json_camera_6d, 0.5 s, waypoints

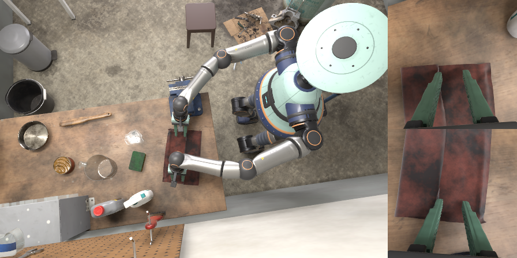R -67 25 1340, -4 58 81, -100 -7 0, 34. L -78 244 1293, -3 51 86, -100 -7 0, 36. Camera 1353, 1 -19 -98
{"right": {"position": [-0.067, 0.025, 1.340], "rotation": [-0.055, 0.809, -0.585, -0.998, -0.067, 0.002], "gripper": 0.034}, "left": {"position": [-0.078, 0.244, 1.293], "rotation": [-0.062, 0.856, -0.513, -0.998, -0.071, 0.003], "gripper": 0.036}}

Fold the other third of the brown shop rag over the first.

{"right": {"position": [-0.121, 0.007, 1.296], "rotation": [-0.212, 0.668, -0.714, -0.963, -0.267, 0.037], "gripper": 0.031}, "left": {"position": [-0.139, 0.218, 1.246], "rotation": [-0.373, 0.602, -0.706, -0.885, -0.459, 0.077], "gripper": 0.031}}
